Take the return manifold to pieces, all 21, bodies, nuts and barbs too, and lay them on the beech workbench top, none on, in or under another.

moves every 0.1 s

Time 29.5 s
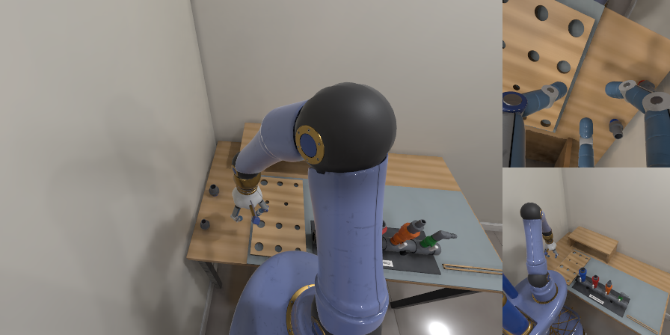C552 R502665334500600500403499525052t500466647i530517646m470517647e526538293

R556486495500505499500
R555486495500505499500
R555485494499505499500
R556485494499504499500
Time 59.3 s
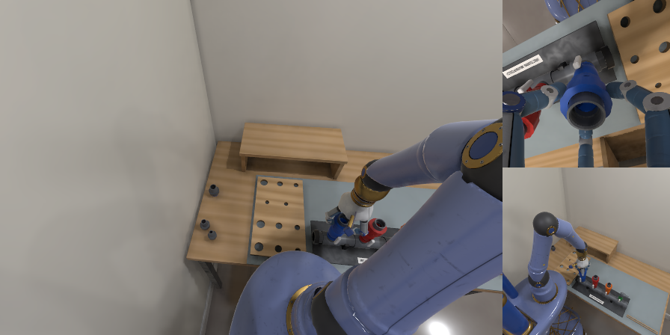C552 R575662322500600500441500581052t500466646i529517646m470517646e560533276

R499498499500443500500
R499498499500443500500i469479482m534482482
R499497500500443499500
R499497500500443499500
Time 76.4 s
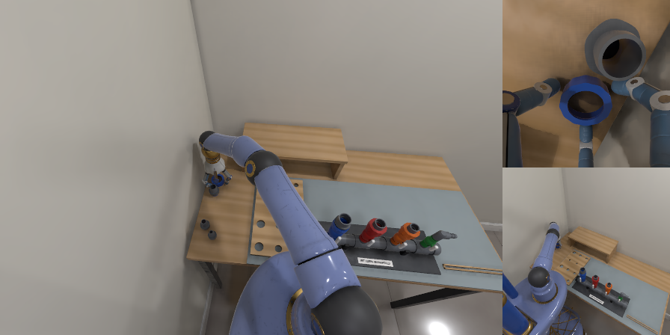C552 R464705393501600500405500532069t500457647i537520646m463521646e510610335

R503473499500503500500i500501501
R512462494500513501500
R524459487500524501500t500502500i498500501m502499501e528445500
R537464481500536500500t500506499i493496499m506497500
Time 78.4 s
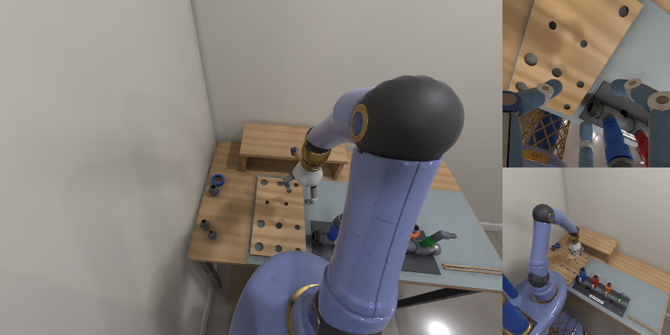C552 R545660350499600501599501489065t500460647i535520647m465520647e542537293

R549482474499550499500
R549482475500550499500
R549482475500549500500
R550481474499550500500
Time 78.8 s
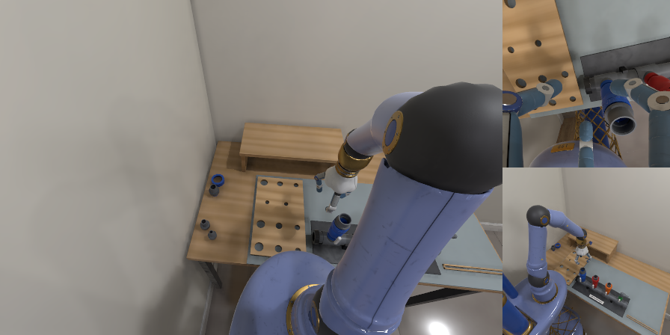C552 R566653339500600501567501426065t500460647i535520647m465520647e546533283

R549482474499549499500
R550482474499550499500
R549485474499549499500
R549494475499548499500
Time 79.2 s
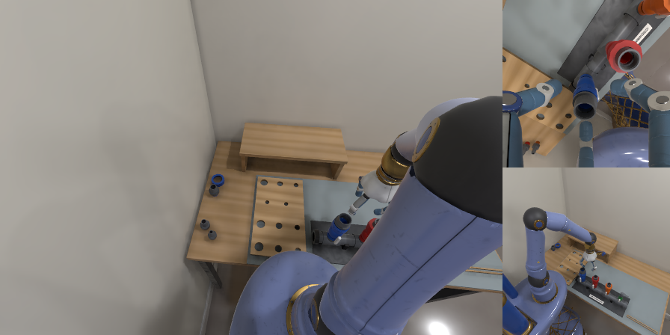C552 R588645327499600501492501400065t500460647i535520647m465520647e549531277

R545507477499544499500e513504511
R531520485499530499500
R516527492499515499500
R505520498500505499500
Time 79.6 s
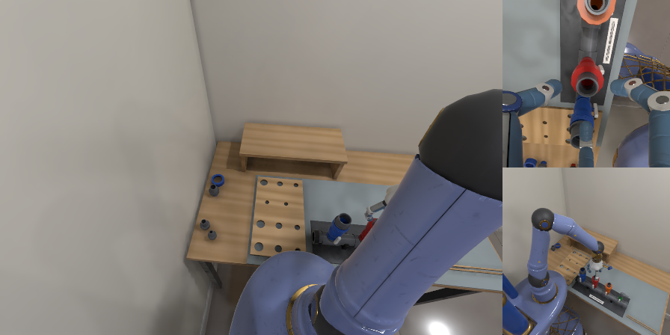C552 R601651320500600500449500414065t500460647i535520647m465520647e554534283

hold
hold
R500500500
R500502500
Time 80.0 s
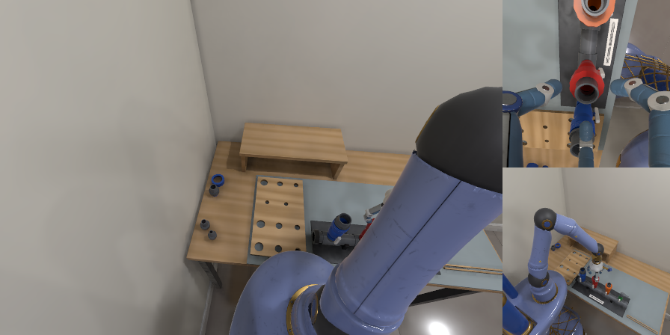C552 R602653320500600500448500414065t500460647i535520647m465520647e554534284

R500511499
R500521498
R500526499
R500523499
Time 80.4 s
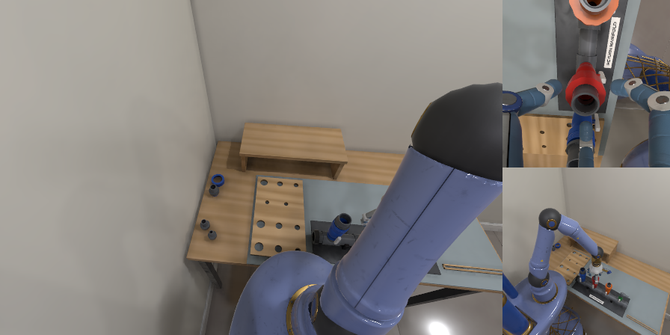C552 R601661319500600500448500414065t500460647i535520647m465520647e557536290

R500514499
hold
hold
Rt500503500i498499500m503499500
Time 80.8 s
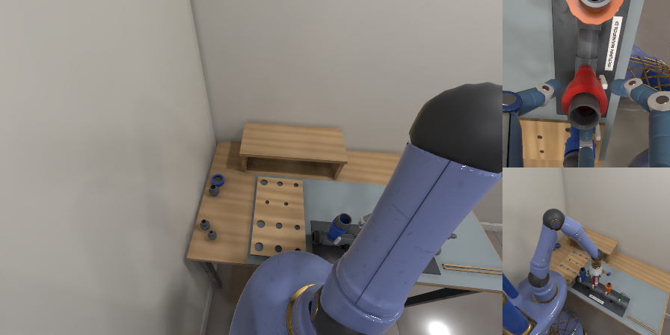C552 R601664319500600500448500414065t500460647i535520647m465520647e558538292

Rt500509500i493496500m507496500
Rt500512500i490494500m510494500
Rt500503499i496498499m504498499
Rt500511496i487493495m513493495
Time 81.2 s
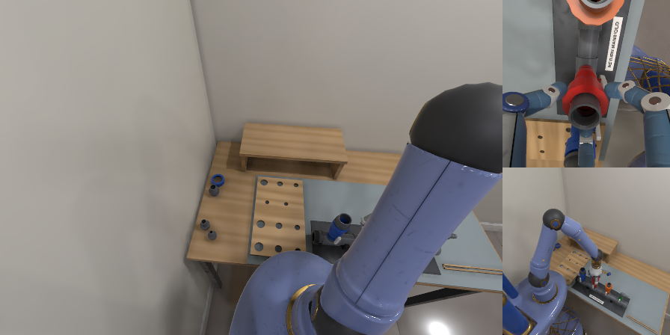C552 R602664319501600500448501414050t500466647i528516647m472516647e558538292

Rt500521491i475486488m524486488
Rt500529487i468481481m531482481
Ri469482482m529483483
hold
Rt500527488
Rm528482483
R499499500500497500500
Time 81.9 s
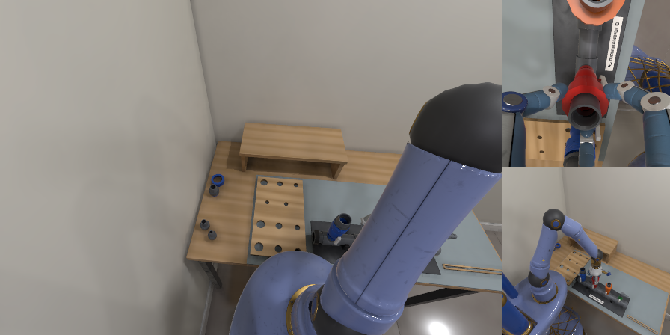C552 R602664319501600500449501414045t500468646i527515645m475515645e558538292

R499499500500478500500
R500499500499457500500
R499498500499445500500i472481483m530485483
R499498500500442500500
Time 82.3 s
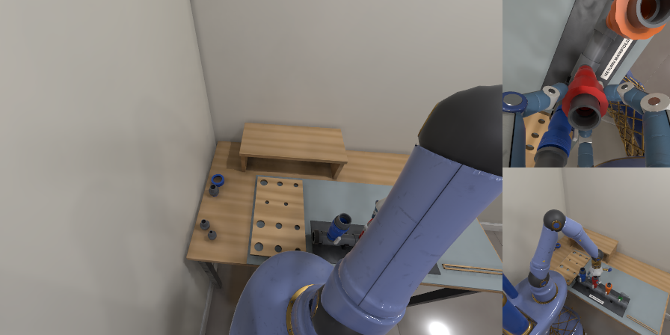C552 R602664319501600500496500400045t500468646i525516645m474514645e560538290

R499499500500442500500
R498499500499442500500
R498498500499443500500
R498498500500442500500t500526489i470480482m529482483
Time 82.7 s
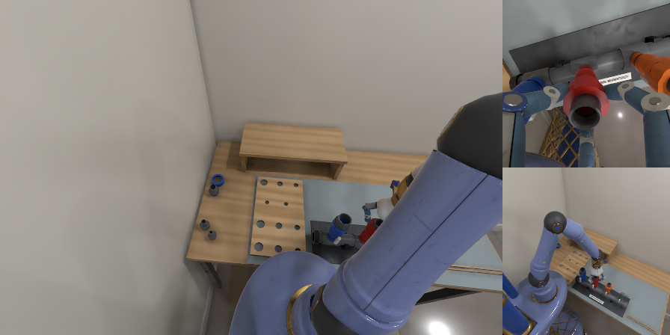C552 R602664319500600500571499430045t500469645i527516645m475515645e563537287

R498498500500442500500
R498498500499442500500
R498499500499442500500
R498499500499442500500e510500489
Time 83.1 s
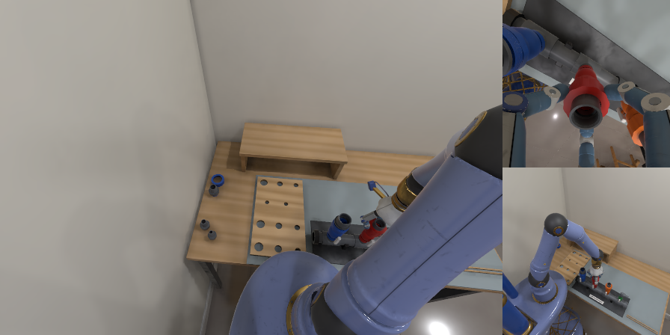C552 R602664319501600500600499505045t500469645i526517645m474516645e566537284

R498498499500442500500
R498498499500442500500
R498499499499442500500
R498499499499442500500
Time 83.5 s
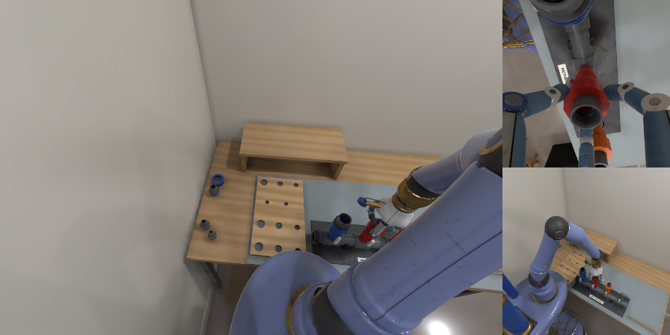C552 R602664319501600500564499577045t500469645i526517645m474516645e570537280

R498498499499443500500
R498498499499443500500
R499499499499442500500t500524489i472478482m531481481
R499499499500442500500
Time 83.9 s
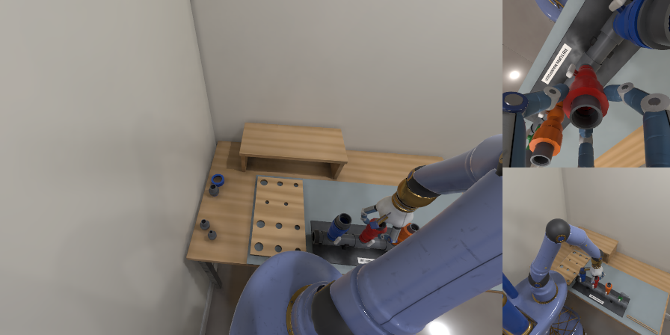C552 R602664319500600500487500599045t500469645i525517645m473515645e573537277

R499498499500442500500
R499498499499442500500
R499499499499442499500
R499498499500443499500e512503488
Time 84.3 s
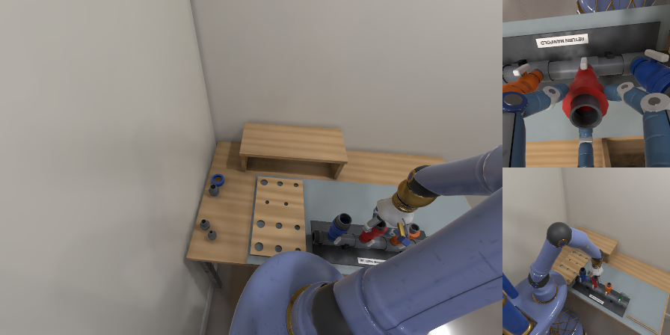C552 R601664319500600500418500557045t500469645i525516645m473515645e577538273

R499498499500443499500
R500499499499442500500
R500498500499443500500
R500498500500443499500
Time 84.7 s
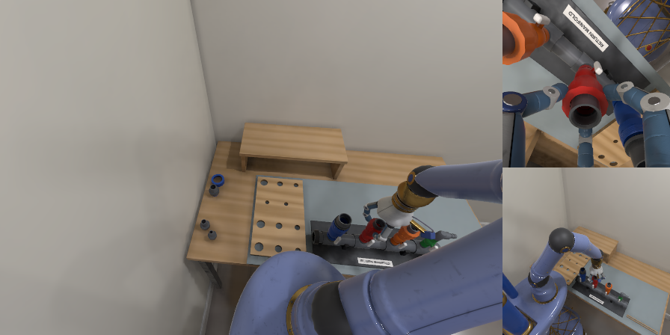C552 R601664319500600500402500479045t500468645i526515645m474514645e583540269

R500498500500443499500t500526489i472480483m530483482
R500498500500443499500
R500499500500443500500e518510483
R499499500500447500500t500520492i478484488m524487488e527517477
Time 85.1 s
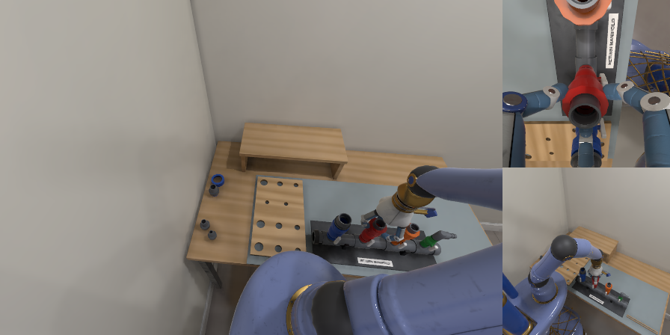C552 R602664319500600500449500414045t500468645i526515645m474514645e589543263

R500498501500466500500t500507498i492494497m508495497
Rt500499500i500501500m499500500e510507491
R499499501t500499500i500501500m499500500
Rt500498500i501500500m499500500
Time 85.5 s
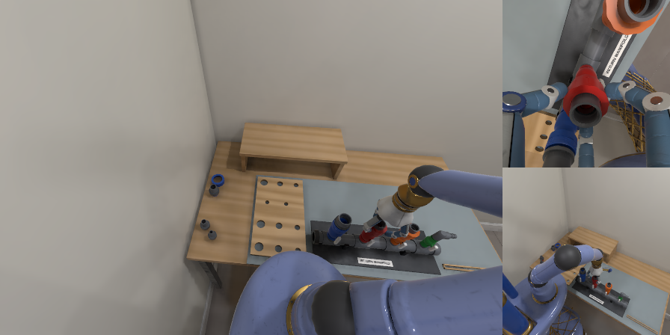C552 R602664319500600500477500403049t500466646i529517646m473516645e595547259

R499499500500500500500t500498500i501500500m498500500
Rt500494500i504502500m494503500
R500500500i506503501m493504501
Rt500496501i506503501
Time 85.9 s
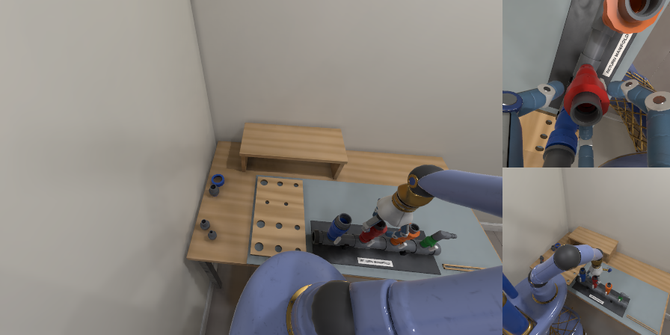C552 R601663319500600500478500403059t500461646i532518646m468518646e595547259

Ri503502501
R500500500500504500500i501501500
R500500500500523500500
R500500500501544500500
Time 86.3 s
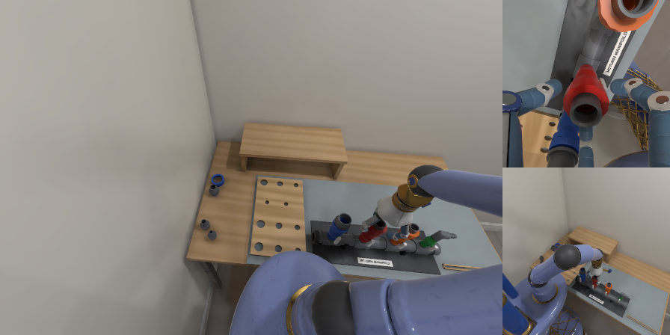C552 R601664319500600500465500406064t500460647i535520647m465520646e594546260

R500499500501555500500
R499499500500556501500
R500500500500556501500
R500500500500557500500
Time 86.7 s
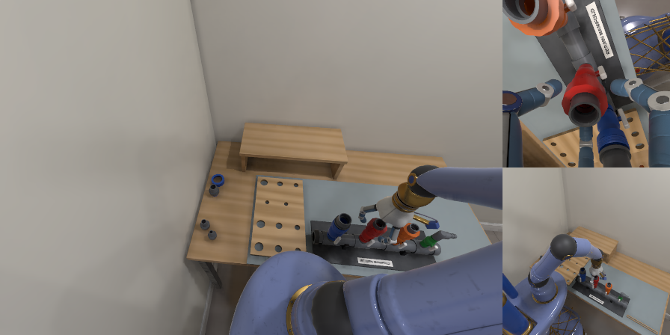C552 R601664319500600500408500460064t500460647i535520647m465520646e587542265

R500499500500557500500
R500499500500556500500
R500500500500557500500
R500500500501557500500
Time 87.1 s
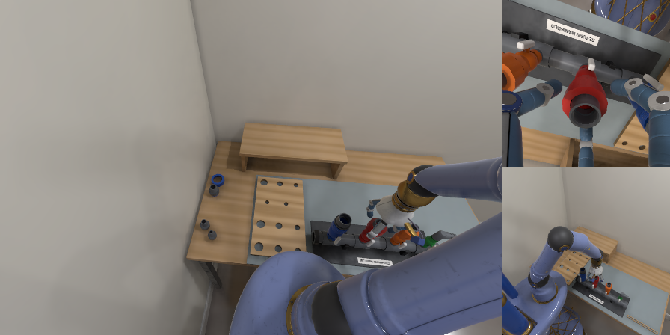C552 R601664319500600500409500540064t500460647i535520647m465520646e580539271

R500500500501557501500
R500500499500557501500e492498507
R500500500500557500500
R500499500500557500500
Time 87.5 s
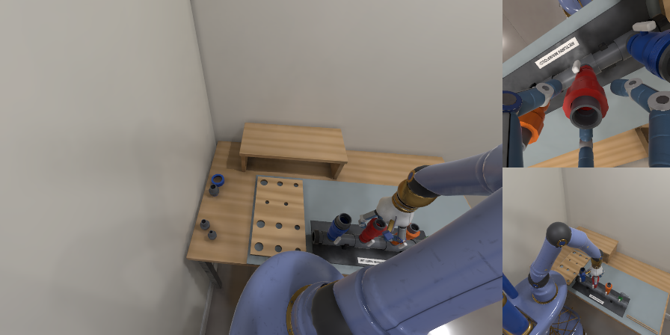C552 R601664319500600500458500591064t500460647i535520647m465520646e576538274

R500499500501556500500
R500500500501557501500
R500500500500557501500
R500500500500557500500
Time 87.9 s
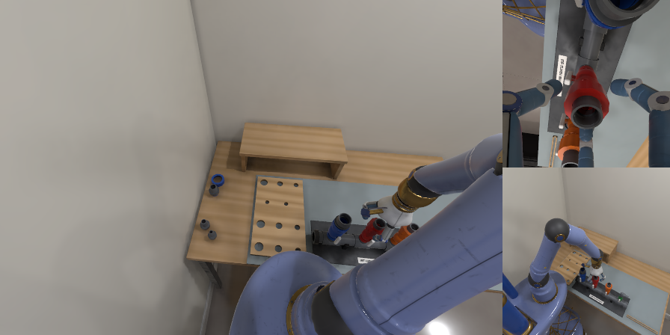C552 R601663319500600500548500588064t500460647i535520647m465520646e572537278

R500500500500556500500
R500500500501557500500
R500500500501557500500e495499505
R500500500500557500500
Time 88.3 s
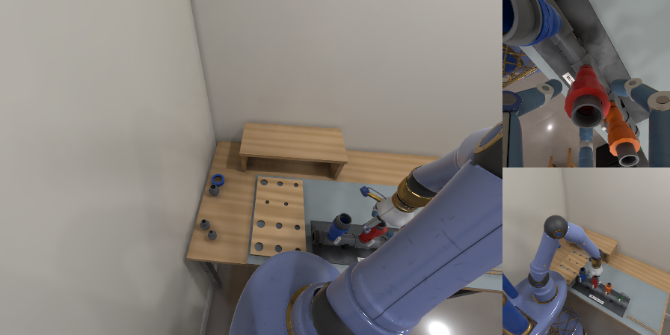C552 R601664319500600500597500524064t500460647i535520647m465520646e569537281

R500500499500556501500
R500500500501556500500
R500499500501557500500
R500499500500557500500
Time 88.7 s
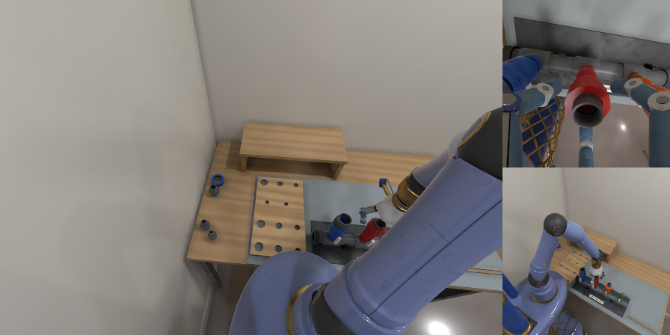C552 R602664319500600500584500446064t500460647i535520647m465520646e566537284

R500500500500558500500
R500500500500557500500
R500500500501557500500
R500500500501556500500e494501505
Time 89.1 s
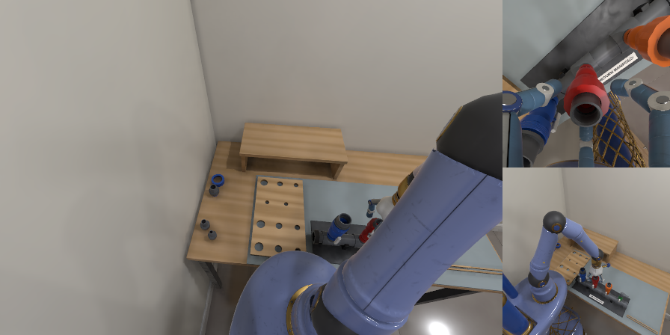C552 R602664319500600500516500401064t500460647i535520647m465520646e562537287

R499500500500556500500
R499500500500553500500
R500499500500534500500
hold
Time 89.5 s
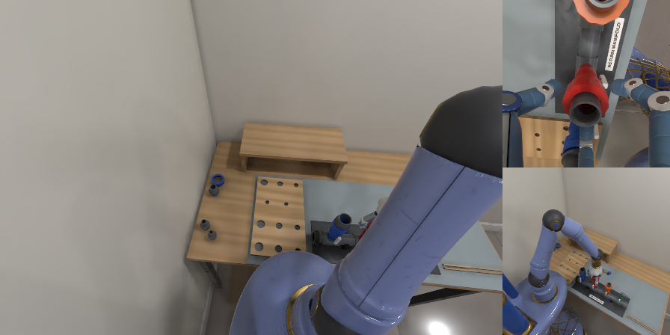C552 R601663319500600500449500414064t500460647i535520647m465520646e560537290

hold
Rt500503500i498499500m502499500
R500500500500500500500t500508500i493496500m507496500
Rt500512500i490494500m510494500
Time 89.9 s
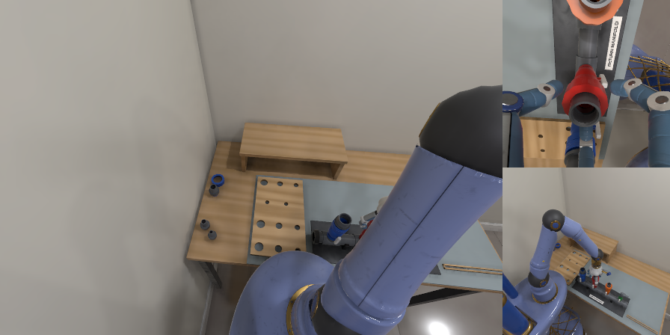C552 R602663319500600500448500415059t500463647i533519647m467519646e560537290

Rt500502500i499499500m501500500
Rt500507497i492495497m508496497
Rt500517493i480489491m519489491
Rt500527488i468482482m531482483
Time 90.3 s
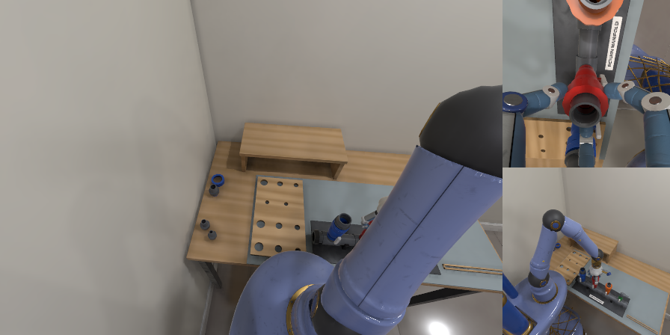C552 R602663319500600500448500415046t500468646i527515645m474515645e560537290

Rt500528488i469482482m530482483
Rt500527488m530483483
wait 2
R499499500500477500500
R499499500499454500500
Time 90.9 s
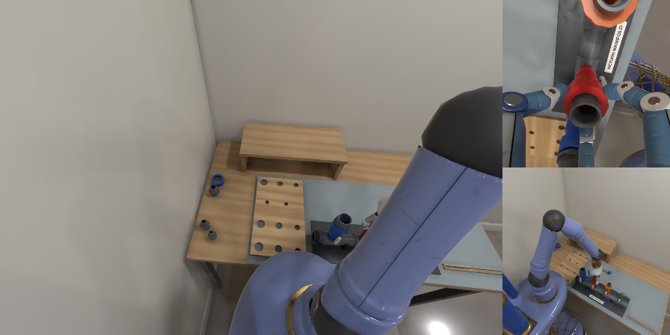C552 R601664319500600500467500406045t500469646i526515645m475515645e560537289

R499499500499443500500
R499499500500442500500
R499499500500442500500
R499499500500442500500
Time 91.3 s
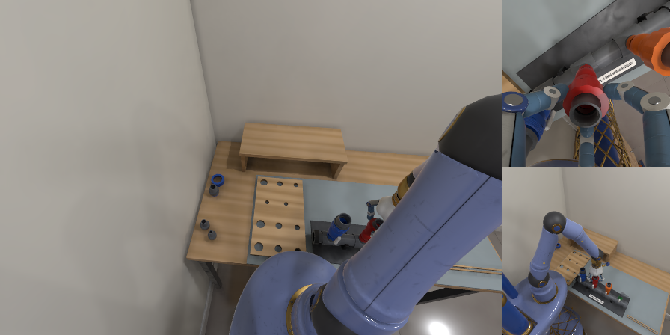C552 R601664319500600500546500411045t500469645i527515645m475515645e563537287

R499499500500442500500e510499489
R499499500500442500500
R499499500500442500500t500525489i469481482m528481483
R499499500499442500500
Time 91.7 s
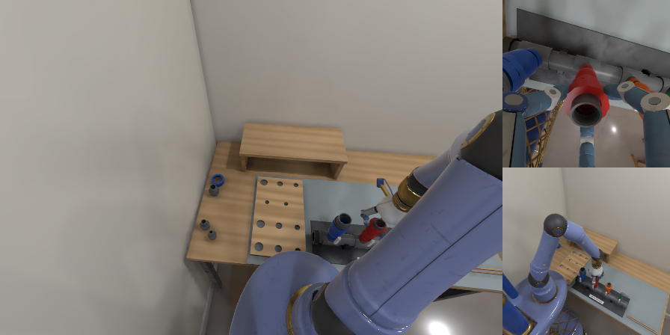C552 R602663319500600500597500474044t500469645i526516645m475516645e566536283

R499499500499442500500
R498499500500443500500
R498499500500443500500
R498499500500443500500
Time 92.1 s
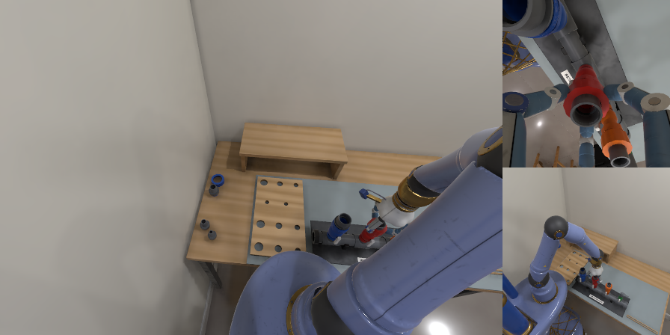C552 R602663319500600500585500553045t500470645i526516645m474516645e569537280

R498499500499443500500
R498499499499442500500
R498499499500442500500e510501489
R499499499500443500500i471479482m531481482
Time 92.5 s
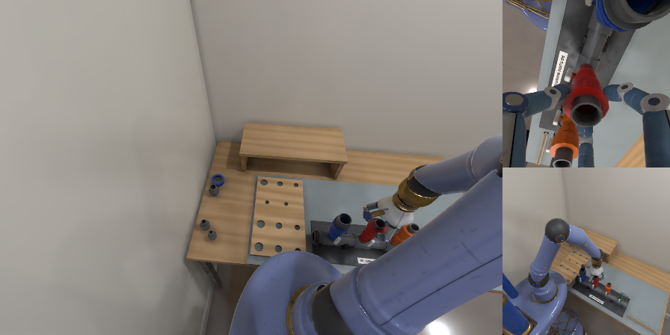C552 R602663319500600500518500598045t500470645i525517645m473515645e573537277

R499499499499443500500
R498499500499443499500
R498499499500442500500
R499499499500442500500
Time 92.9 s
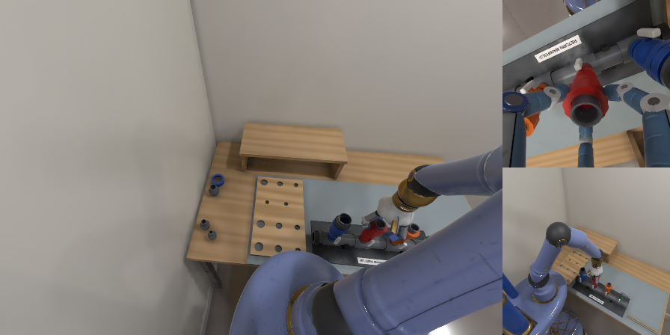C552 R602663319500600500440500580044t500469645i525516645m473515645e576538274

R499499499499442500500
R499499499499443499500e512504488
R499499499500443499500
R499499499500442500500i472480482m531483482
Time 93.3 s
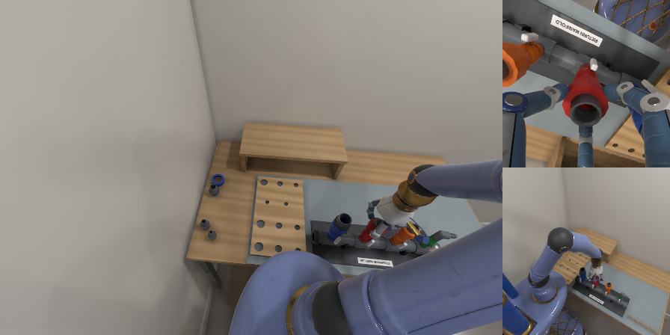C552 R601663319500600500400500510045t500469645i525515645m474514645e581539269

R499499500500443500500
R500499500500443500500
R499499500500443499500
R499499500500443499500
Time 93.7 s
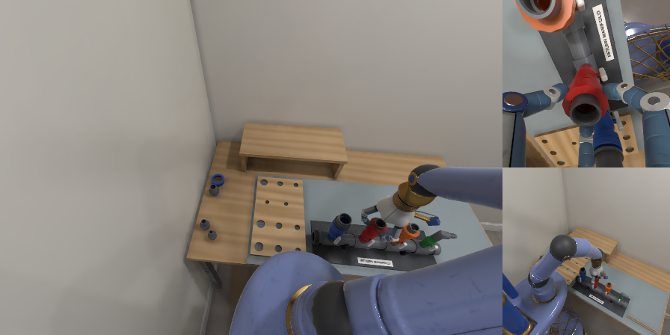C552 R601663319500600500425500434044t500469646i526515645m475515645e587542264

R500499500500443499500
R500499500500447500500t500520492i477485488m523487488e522515482
R500499500500466500500t500507498i492494497m508495497
R500499500500486500500t500499500i499500500m499500500
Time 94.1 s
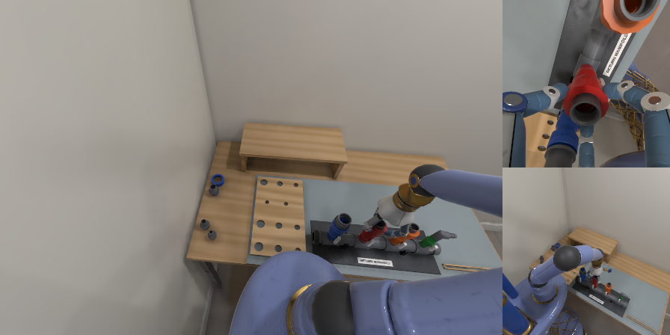C552 R601663319500600500475500403045t500468646i527515645m475515645e594547258

Rt500499500i501500500m499500500
Rt500498500i501501500m499501500
Rt500498500i501500500m498501500
Rt500494500i505503500m494503500
Ri506504501m493503501
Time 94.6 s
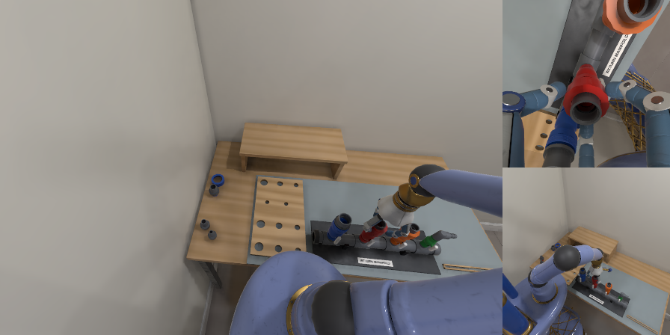C552 R601663319500600500478500402053t500464646i530517646m471517645e595547258

Rm494503501
Rt500498501
R500500500500504500500
R500500500500523500500
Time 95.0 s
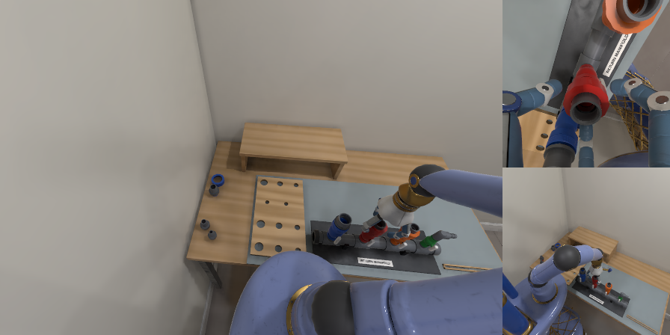C552 R601663319500600500476500403064t500460647i535520647m466520646e595547258

R500500500500544500500
R499500501500555500500
R499499500501556500500
R500499500501557500500e485491511
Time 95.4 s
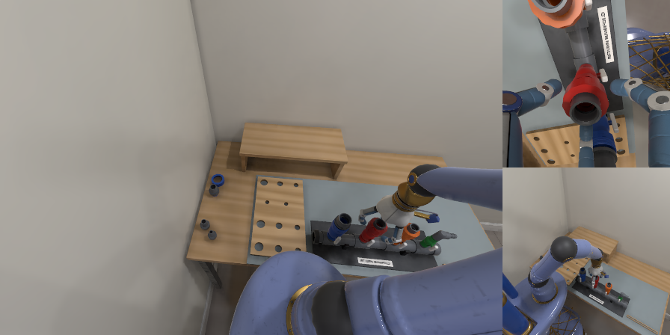C552 R601663319500600500418500443064t500459647i535520647m466520646e588542264

R500499500500556501500
R500500500500556501500
R500500500500557500500
R500500500500557500500
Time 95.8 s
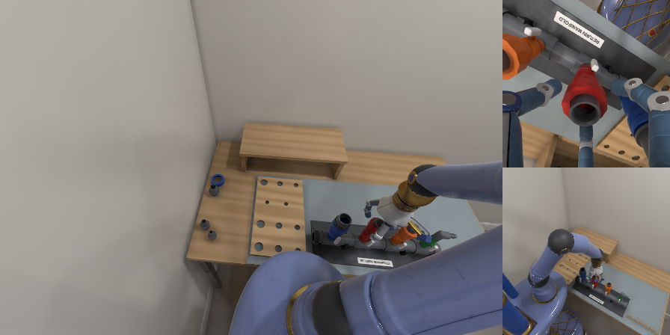C552 R601663319500600500402500521064t500459647i535520647m466520646e582539268

R500500500501557500500
R500500500501556500500
R500499500500556501500
R500499500500557501500
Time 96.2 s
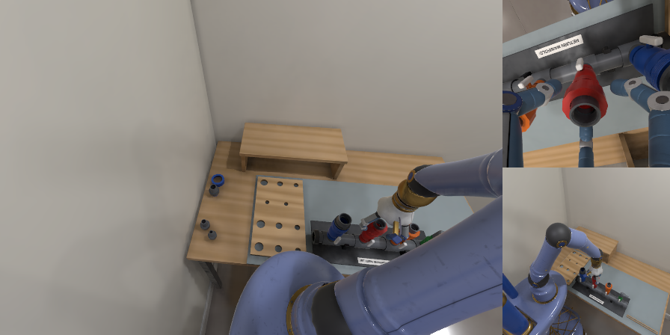C552 R601663319500600500449500586064t500459647i535520647m466520646e577538273

R500500500500557500500
R500500500501557500500
R500500500501556500500
R500500500500556501500e494499505
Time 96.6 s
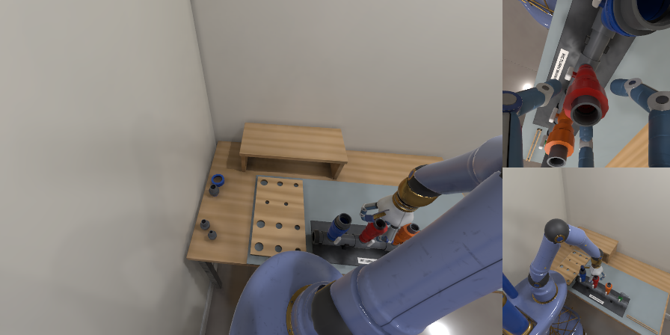C552 R601663319500600500529500596064t500459647i535520647m466520646e572537277

R500500500500556501500
R500500499500557500500
R500499500501557500500
R500500500501557500500
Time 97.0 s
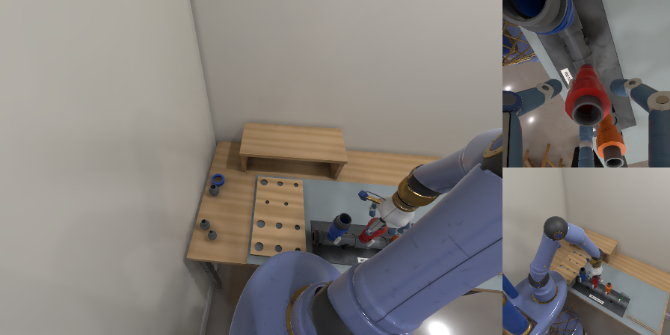C552 R601663319500600500585500553064t500459647i535520647m466520646e569536279

R500500500500557500500
R500500500500557500500
R500499500501557500500
R500500499501557500500
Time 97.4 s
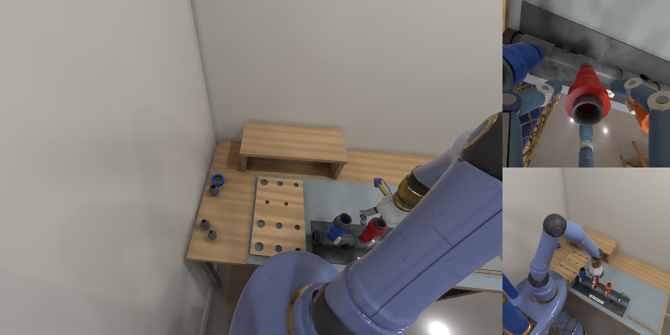C552 R602663319500600500593500463064t500459647i535520647m466520646e566536283

R500500500500556500500e496500505
R500500500500557500500
R500500500501556500500
R499500500501557500500
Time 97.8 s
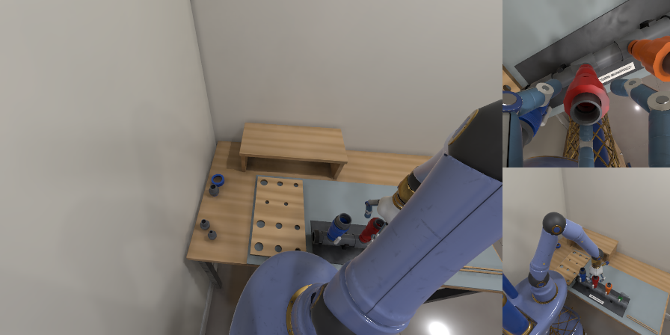C552 R601663319500600500546500411064t500459647i535520647m466520646e564536285

R500500500500556500500
R500500500500556500500
R500500500500553500500
R500500500500534500500
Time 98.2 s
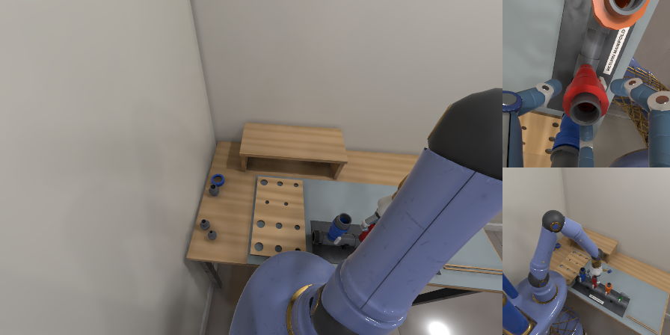C552 R601663319500600500458500409064t500459647i535520647m466520646e560537288

R500499500500513500500
hold
Rt500503500i497499500m502499501
Rt500509500i493496500m507496501
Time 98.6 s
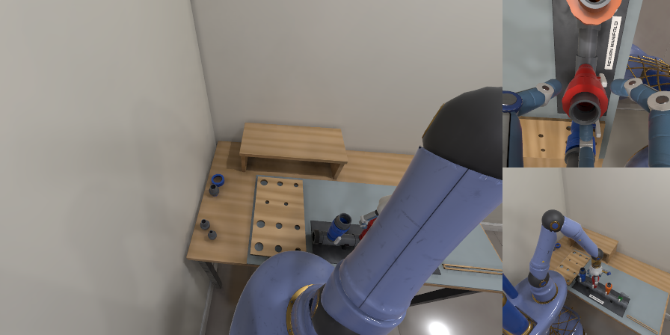C552 R601663319500600500448500415064t500460647i535520647m466520646e560537289

Rt500512500i489494500m510494500
Rt500504499i495497499m505497499
Rt500512495i486492494m514492494
Rt500522490i474485486m525486487
